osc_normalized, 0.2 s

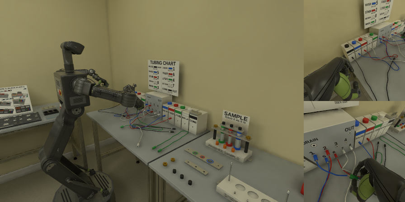R 492 -183 968, 18 49 -85, 58 -75 -31, 1, tips 16 35 106, 20 57 108, 7 45 63, -10 43 56, -22 42 51. L 423 375 1069, -11 -43 -90, -97 26 0, 17, tips 17 -24 106, 17 -69 108, 6 -44 74, -10 -40 66, -22 -39 59. Base. Camera -274 -1339 1445, 60 75 -28, 78 -62 -1

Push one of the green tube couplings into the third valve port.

[0.125, -0.006, -0.007, 0.056, 0.038, -0.305, 1.00, 0.000, 0.000, 0.000, 0.000, 0.000, 0.000, 0.000, 0.000, 0.000, 0.000, 0.000, 0.000, 0.000, 0.000, 0.000, 0.000, 0.000, 0.000, 0.000, 0.000, 0.000, 0.65, 0.000, 0.000, 0.000, 0.000, 0.000, 0.000, 0.000, 0.000, 0.000, 0.000, 0.000, 0.000, 0.000, 0.000, 0.000, 0.000, 0.000, 0.000]
